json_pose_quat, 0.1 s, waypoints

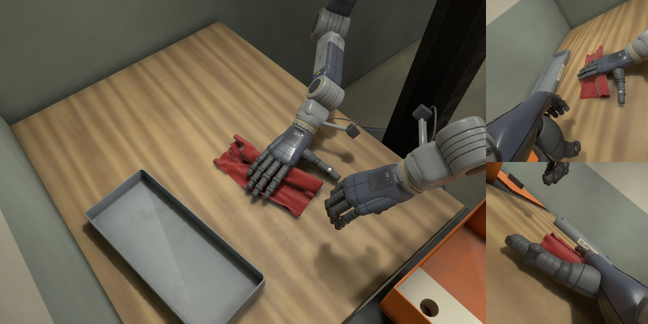R 582 37 780, 39 9 -92, 89 23 40, 96, tips 123 19 41, 27 143 97, 4 153 102, -17 145 97, -40 120 88. L 569 234 923, 0 0 -100, -78 63 0, 62, tips 15 -9 124, 21 -85 125, 4 -86 125, -12 -86 121, -28 -87 109. Base. Camera 927 405 1574, -32 -49 -81, -80 60 -5
{"right": {"position": [0.582, 0.037, 0.780], "rotation": [0.129, 0.600, 0.773, 0.160], "gripper": 0.096, "thumb": [0.123, 0.019, 0.041], "index": [0.027, 0.143, 0.097], "middle": [0.004, 0.153, 0.102], "ring": [-0.017, 0.145, 0.097], "little": [-0.040, 0.120, 0.088]}, "left": {"position": [0.569, 0.234, 0.923], "rotation": [0.000, -0.431, 0.902, 0.002], "gripper": 0.062, "thumb": [0.015, -0.009, 0.124], "index": [0.021, -0.085, 0.125], "middle": [0.004, -0.086, 0.125], "ring": [-0.012, -0.086, 0.121], "little": [-0.028, -0.087, 0.109]}, "base": [0.000, 0.000, 0.000]}

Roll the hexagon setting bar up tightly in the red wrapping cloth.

{"right": {"position": [0.583, 0.037, 0.774], "rotation": [0.119, 0.598, 0.776, 0.163], "gripper": 0.095, "index": [0.026, 0.143, 0.097], "ring": [-0.017, 0.144, 0.098], "little": [-0.040, 0.119, 0.089]}, "left": {"position": [0.569, 0.233, 0.922], "rotation": [-0.004, -0.432, 0.902, 0.004], "little": [-0.028, -0.088, 0.109]}}
